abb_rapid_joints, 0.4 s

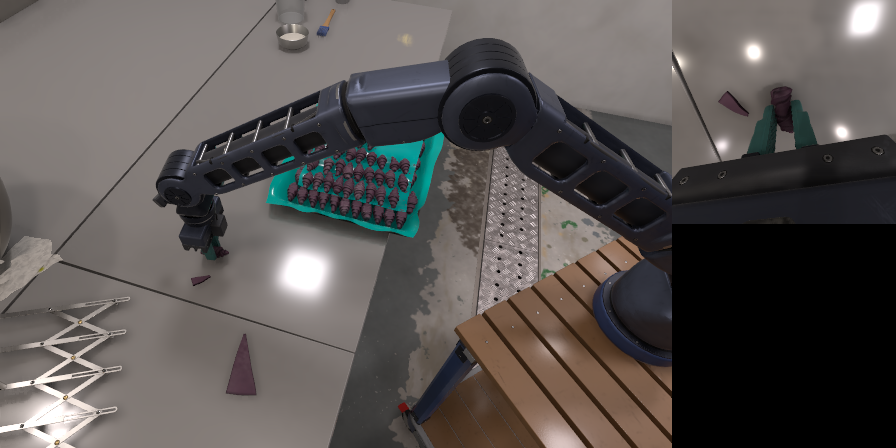R joints -50 56 7 64 -7 60 3, 690 666 879, 0 0 -100, 81 -58 0, 19. Camera 128 677 1630, 53 -30 -79, -47 -88 2
MoveAbsJ [-49.9,56.3,7.2,64.1,-6.8,60.0,2.9], vmax, fine, tool0;
g_MoveTo 19.3;

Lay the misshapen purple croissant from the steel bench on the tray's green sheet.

MoveAbsJ [-49.8,54.2,7.4,63.6,-6.6,62.5,2.8], vmax, fine, tool0;
g_MoveTo 19.1;
